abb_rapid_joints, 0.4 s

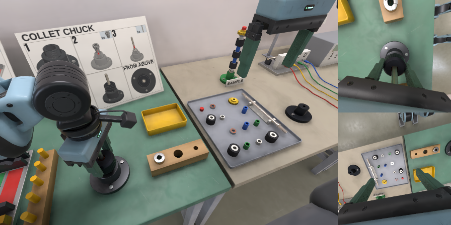R joints 13 132 36 108 130 -87 37, 436 -323 1070, 0 0 -100, 0 100 0, 110. L joints 121 23 -84 107 90 -96 149, 456 56 878, 0 0 -100, -90 43 0, 52. Torso joints 330. Base. Camera 216 -28 1233, 67 -24 -70, -34 -94 0
T_ROB_R: MoveAbsJ [13.3,131.6,35.7,108.0,130.1,-87.0,36.9], vmax, fine, tool0;
T_ROB_R: g_MoveTo 110.0;
T_ROB_L: MoveAbsJ [120.5,23.2,-83.7,107.4,90.0,-96.0,148.9], vmax, fine, tool0;
T_ROB_L: g_MoveTo 52.5;
Set_torso [329.6];
Set_base [0.0,0.0,0.0];

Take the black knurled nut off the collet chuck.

T_ROB_R: MoveAbsJ [13.2,131.5,35.6,108.1,130.0,-86.9,36.9], vmax, fine, tool0;
T_ROB_L: MoveAbsJ [121.3,23.3,-84.2,107.3,90.8,-95.4,165.8], vmax, fine, tool0;
T_ROB_L: g_MoveTo 42.8;
Set_torso [330.4];
Set_base [-0.1,0.0,0.0];
